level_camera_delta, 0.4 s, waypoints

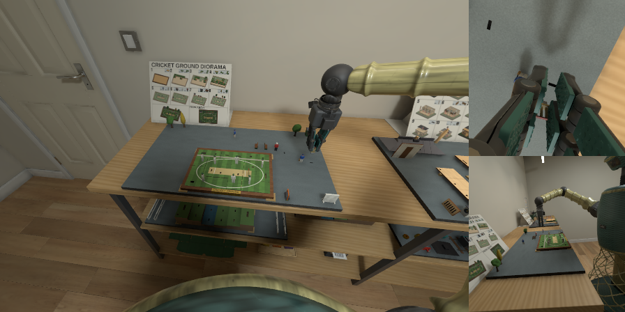R 295 413 527, 0 100 0, 100 0 -6, 12. Base. Head -7 42. Camera 511, 0 67 74, 100 0 0

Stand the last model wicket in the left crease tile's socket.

R404479483499458499488 B500500500 E500500
